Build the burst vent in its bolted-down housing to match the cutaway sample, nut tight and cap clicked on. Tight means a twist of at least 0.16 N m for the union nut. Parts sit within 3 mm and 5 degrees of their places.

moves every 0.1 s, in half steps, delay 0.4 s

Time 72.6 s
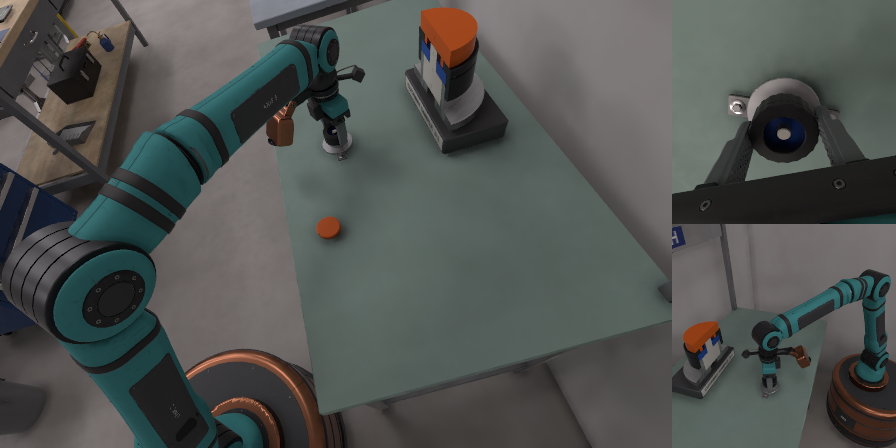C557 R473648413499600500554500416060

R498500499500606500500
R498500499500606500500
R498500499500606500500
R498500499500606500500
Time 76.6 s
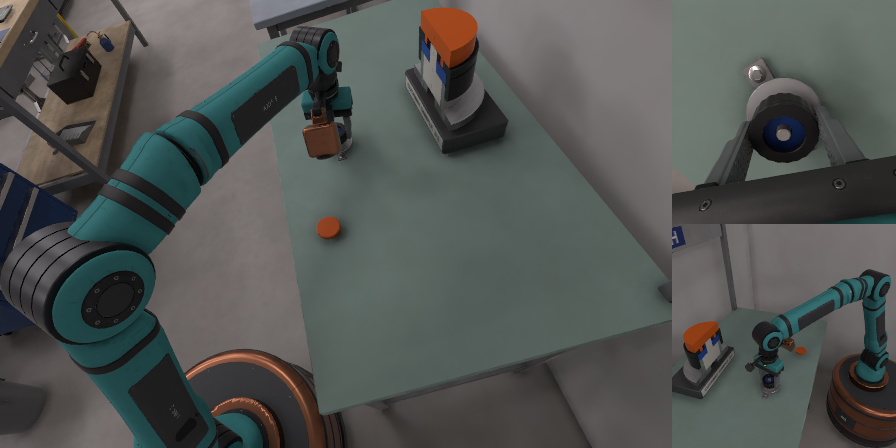C557 R473648413499600500599500487060

hold
hold
R499496497
hold
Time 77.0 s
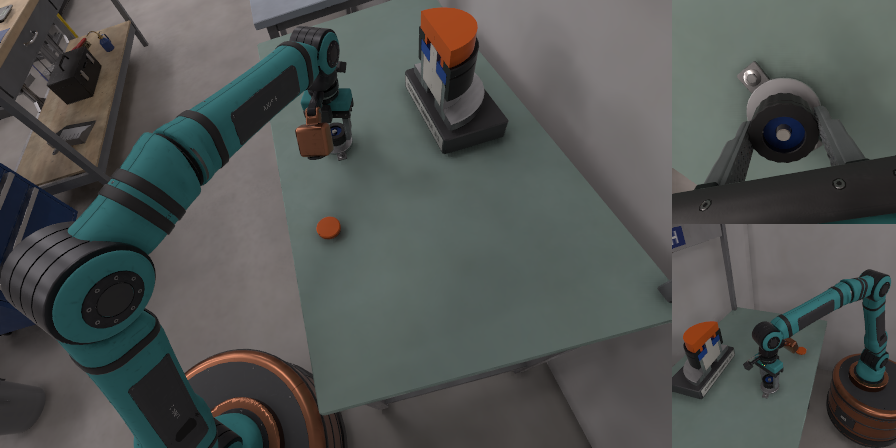C557 R473648413499600500597501478059

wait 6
R499496497500500500512
R499498497
R501500498
hold
hold
hold
R498496499500498500500
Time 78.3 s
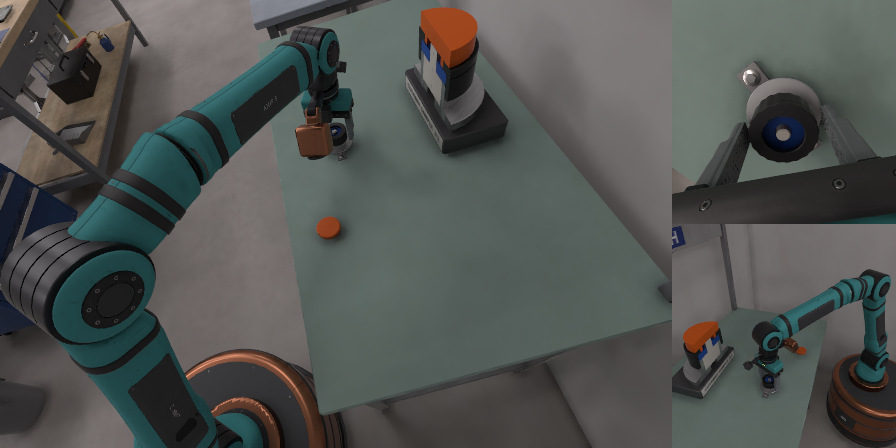C557 R473648413499600500597501478071

R498494499500486500500
R499494497500470500500
R497494496500448500500
R497496496501428498500
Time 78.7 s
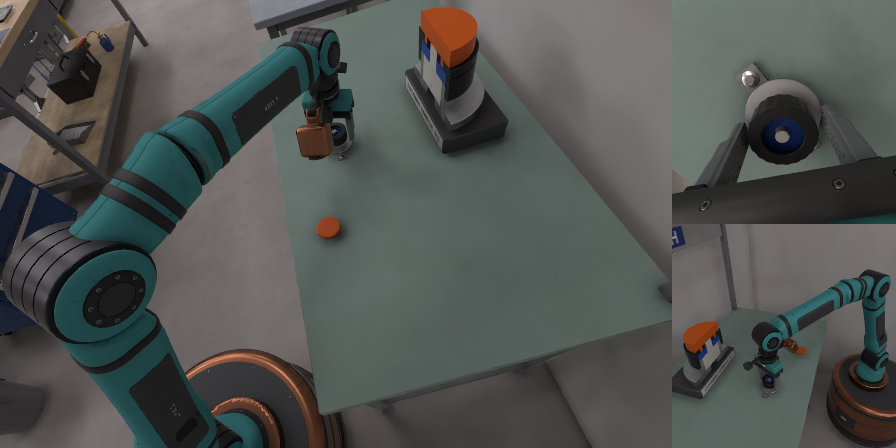C557 R474649413499600500597501478071

R497496496501404498500
R497496496501384498500
R499496497500372500500
R499496497500364500500
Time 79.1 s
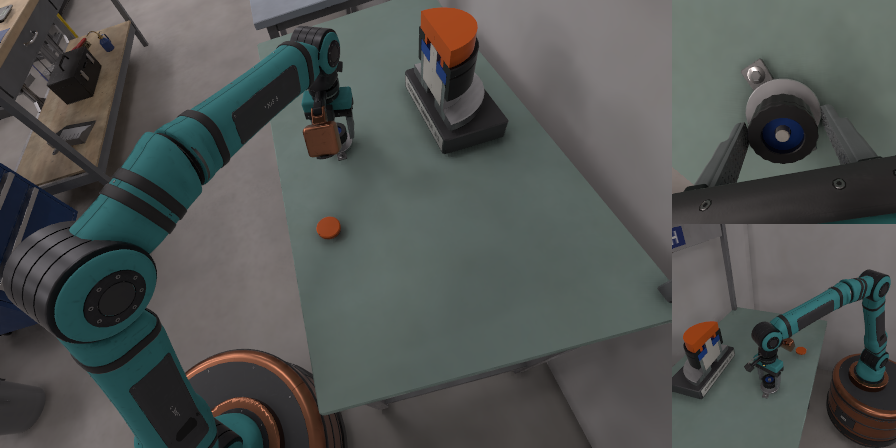C557 R474649413499600499600501494071

R500496500500362500500
R498496499500362500500
R498496499500362500500
R499496497502362501500
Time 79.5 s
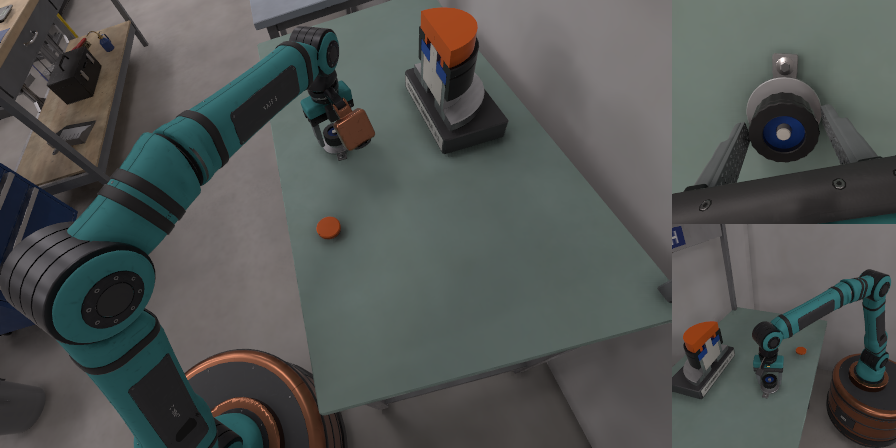C557 R473648413500600499586500552071

R499496497503362499500
R499496497503362499500
R497496496503362499500
R497496496500362500500
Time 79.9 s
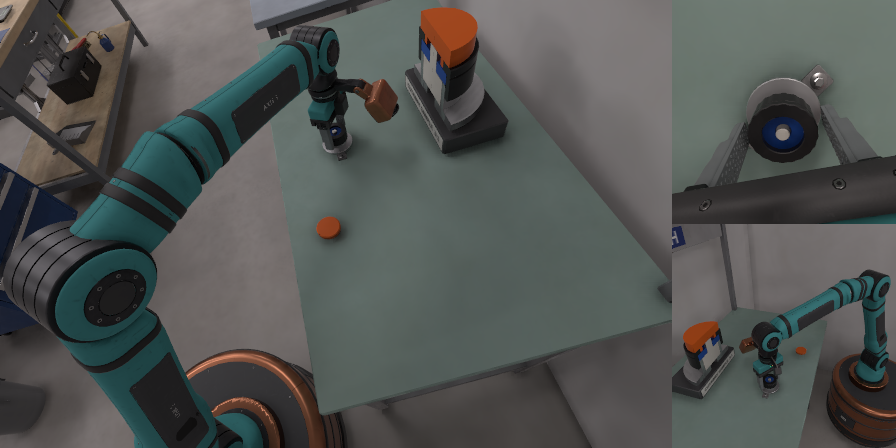C557 R473648413500600499528501596071

R499498497500362500500
R499498497500364500500
R501498498502376501500
R499496497502392501500
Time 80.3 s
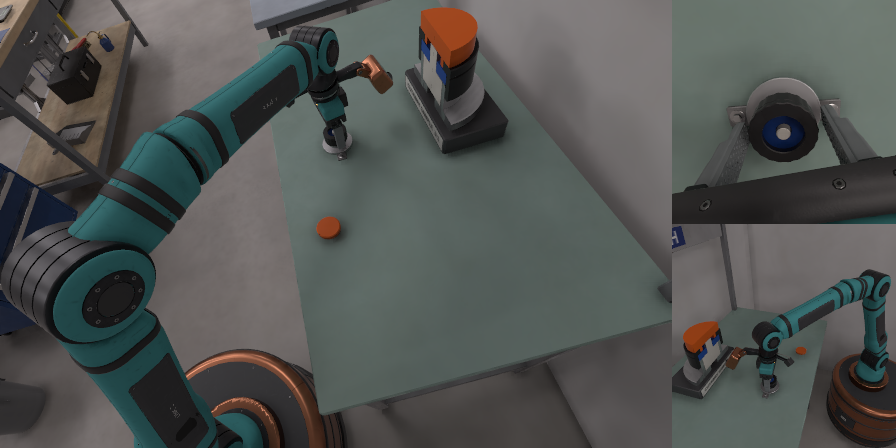C557 R473648413500600500457500590071

R499496497502414501500
R499496497500434500500
R498498499500460500500
hold
